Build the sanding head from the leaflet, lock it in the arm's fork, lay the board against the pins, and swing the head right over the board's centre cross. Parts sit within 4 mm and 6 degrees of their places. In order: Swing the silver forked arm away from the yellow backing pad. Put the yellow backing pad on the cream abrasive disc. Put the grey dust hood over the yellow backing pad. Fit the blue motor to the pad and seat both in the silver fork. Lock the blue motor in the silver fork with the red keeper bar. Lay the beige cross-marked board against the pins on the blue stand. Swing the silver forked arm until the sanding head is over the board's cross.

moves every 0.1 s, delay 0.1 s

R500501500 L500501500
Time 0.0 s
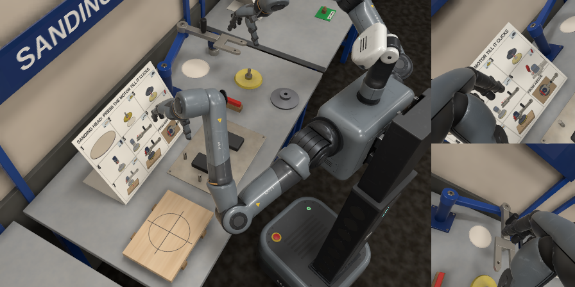C553 R529729542500600500435500576096t517487622i529606624m506607625r482607621e622706563 L474744454500600501565501424096t517513622i529394623m506393625r482393621e516769389

B497500500
B488500499
B475500499
B463500498
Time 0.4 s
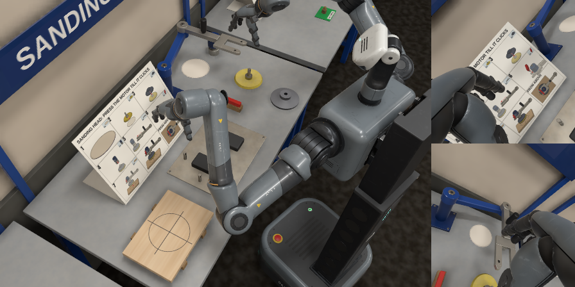C553 R530729541501600500435501576096t517487622i529606623m506607625r482607621e623706561 L475745453500600500565500424096t517513622i529394623m506393625r482393621e517769387

B453500498
B446500497
B440500496
B437500495
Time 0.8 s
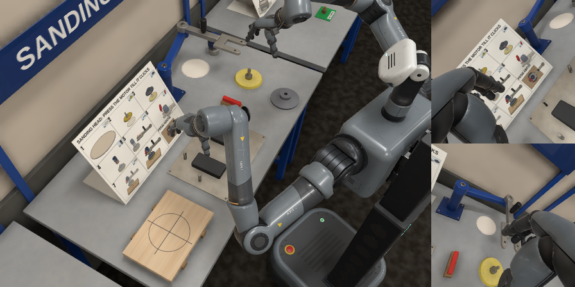C553 R546729524500600500435500576096t517487622i529606623m506607625r482607621e636706547 L490744437500600500565501424096t517513622i529394623m506393625r482393621e530769373

B436500496
B438500496
B443500496
B450500497
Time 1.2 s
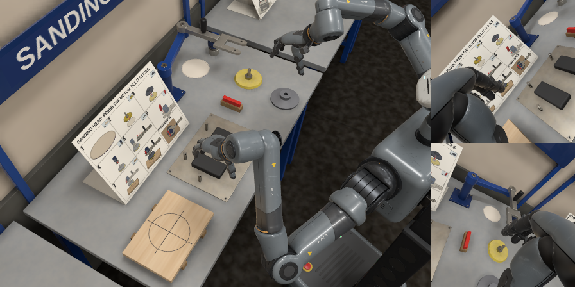C553 R565728504500600500436500577096t517487622i529606623m506607625r482607621e655706526 L508744417500600501564501423096t517513622i529394623m506393625r482393621e547769353

B459500498
B470500498
B482500499
B495500501
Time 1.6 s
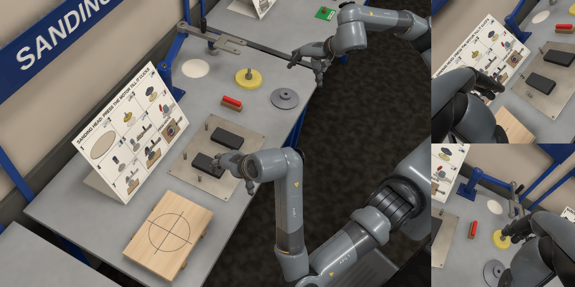C553 R576728492500600500437500577096t517487622i529606623m506607625r482607621e668706512 L519744405499600501563501423096t517513622i529394623m506393625r482393621e558769340

B508500511
B520501525
B530501541
R496504499 L497504499 B539502553
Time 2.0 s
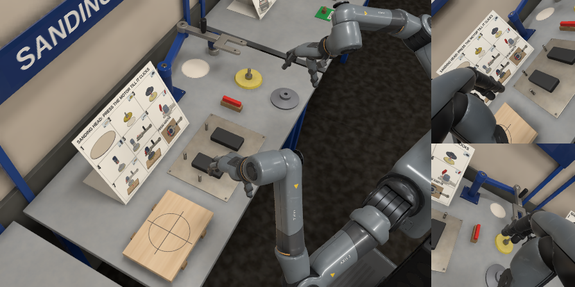C553 R569728492500600500433500574096t517487622i529606623m506607625r482607621e663706513 L516744403499600500567501426096t517513622i529394623m506393625r482393621e558769338

L498504498 B547503562
B552504569
B554504570
B555504569
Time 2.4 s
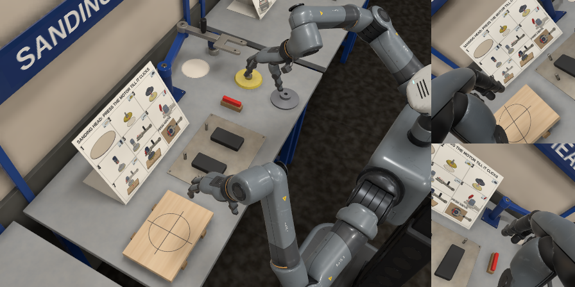C553 R537729485500600500420500560096t517487622i529606623m506607625r482607621e629706524 L503744387500600500580501440096t517513622i529394623m506393625r482393621e558769333

L500503499 B552504565
B546503558
B539502548
B529501535
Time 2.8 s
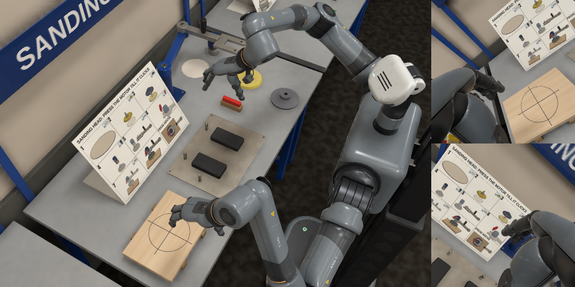C553 R507729473501600500410501543096t517487622i529606623m506607625r482607621e588706529 L492744370500600500590500457096t517513622i529394623m506393625r482393621e558769328

L503501501 B518501522
R504501501
R504501502 L503501501
hold
